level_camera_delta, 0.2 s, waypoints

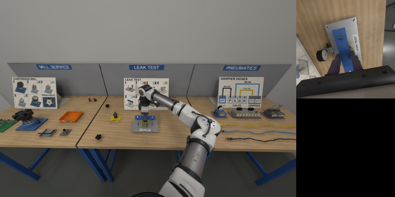R -21 524 524, -1 100 1, -2 1 -100, 30. Base. Head 0 34. Camera 620, 0 57 82, 100 0 0

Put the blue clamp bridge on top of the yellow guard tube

R500503500500500500470 B500500500
